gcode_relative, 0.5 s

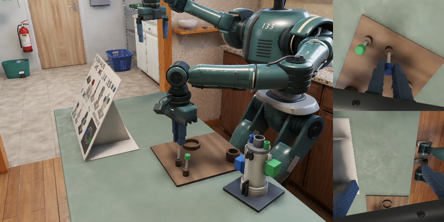R 473 -220 333, 0 1 -100, -97 -24 0, 110. L 565 238 102, 0 -1 -100, 24 -97 1, 15. Base. Camera 887 956 546, -34 -85 -40, -93 38 -3

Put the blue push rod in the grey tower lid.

T2 G91 G1 X-0.2 Y0.9 Z10.9 A0.0 B0.0 C0.0 S0.0
